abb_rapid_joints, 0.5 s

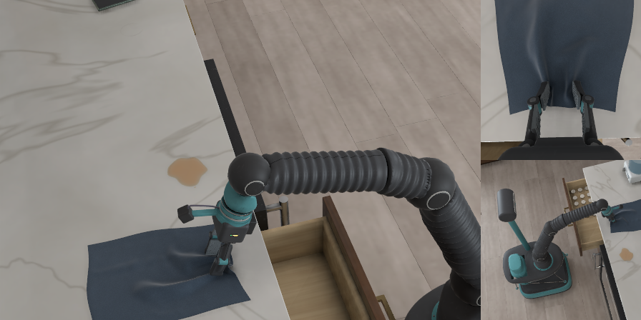R joints -1 17 57 -1 83 1, 669 6 192, 38 0 -92, -1 -100 0, 42. Torso joints 155. Camera 730 929 1347, -11 -71 -69, -97 23 -8
MoveAbsJ [-0.8,17.3,56.9,-0.5,83.4,1.2], vmax, fine, tool0;
g_MoveTo 41.9;
Set_torso [155.0];

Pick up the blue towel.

MoveAbsJ [-0.6,17.2,57.0,-0.2,83.7,1.1], vmax, fine, tool0;
g_MoveTo 36.7;
